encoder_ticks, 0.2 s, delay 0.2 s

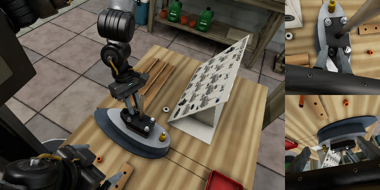R joints 96 27 -93 122 -53 -9 110, 469 -9 992, 17 56 -81, -96 29 0, 110. L joints 108 42 -115 133 -58 -21 -34, 479 212 947, 38 -21 -90, -49 -87 0, 22. Torso joints 716. Base. Camera 602 -128 1468, -18 61 -77, 94 34 5
3139,2353,987,3433,1444,1943,3305,110,3280,2528,736,3564,1391,1811,1666,22,716,0,0,2048

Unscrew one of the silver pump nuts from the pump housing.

3139,2353,987,3433,1444,1943,3304,110,3261,2592,753,3518,1460,1914,1353,22,716,0,0,2048
